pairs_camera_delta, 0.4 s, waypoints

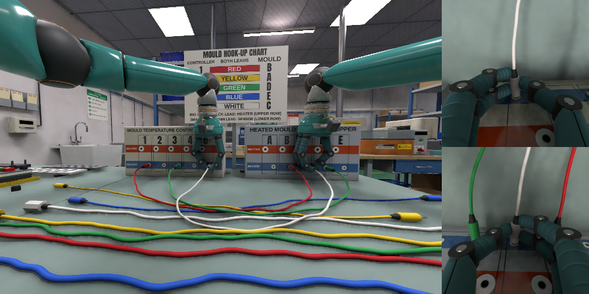R 266 56 429, 0 99 13, -100 0 0, 5, tips 0 -12 145, 12 11 146, -12 10 146. L -38 57 456, 1 99 13, -98 -2 17, 5, tips 0 12 145, 12 -11 146, -12 -11 146. Base. Camera 125, 0 -100 -5

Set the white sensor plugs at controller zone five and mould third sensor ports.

R: position x=+1 y=+0 z=+4 grip=-5 thumb thumb_x=+0 thumb_y=+16 thumb_z=-8 index index_x=+0 index_y=-11 index_z=-5 middle middle_x=+0 middle_y=-12 middle_z=-5 | L: position x=+0 y=-2 z=+4 rotation rx=+0.0 ry=+0.1 rz=+0.0 grip=-5 thumb thumb_x=+0 thumb_y=-15 thumb_z=-8 index index_x=+0 index_y=+12 index_z=-5 middle middle_x=+0 middle_y=+12 middle_z=-5
